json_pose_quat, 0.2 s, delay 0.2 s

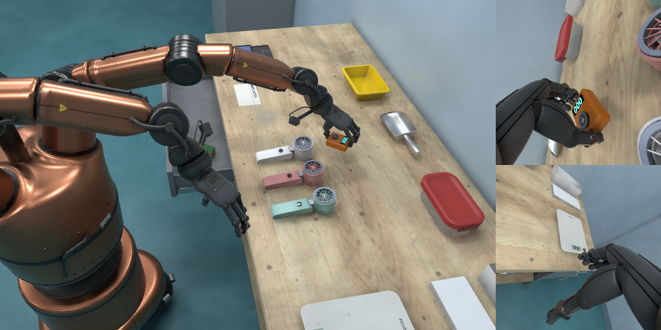R 595 93 350, 0 0 -100, 100 0 0, 81, tips 13 -10 103, 18 89 104, 3 89 105, -11 90 102. L 637 571 218, 7 26 -96, -99 -7 -9, 56, tips 13 -6 105, 18 -74 106, 4 -75 105, -10 -75 102. Camera 905 -287 989, -39 58 -72, 82 57 1
{"right": {"position": [0.595, 0.093, 0.350], "rotation": [0.000, -0.707, -0.707, 0.000], "gripper": 0.081, "thumb": [0.013, -0.010, 0.103], "index": [0.018, 0.089, 0.104], "middle": [0.003, 0.089, 0.105], "ring": [-0.011, 0.090, 0.102]}, "left": {"position": [0.637, 0.571, 0.218], "rotation": [0.122, -0.728, 0.672, 0.064], "gripper": 0.056, "thumb": [0.013, -0.006, 0.105], "index": [0.018, -0.074, 0.106], "middle": [0.004, -0.075, 0.105], "ring": [-0.010, -0.075, 0.102]}}

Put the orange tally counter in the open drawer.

{"left": {"position": [0.636, 0.571, 0.220], "rotation": [0.121, -0.728, 0.672, 0.065], "gripper": 0.041, "thumb": [0.013, -0.036, 0.099], "index": [0.018, -0.056, 0.104], "middle": [0.004, -0.065, 0.104], "ring": [-0.010, -0.071, 0.102]}}
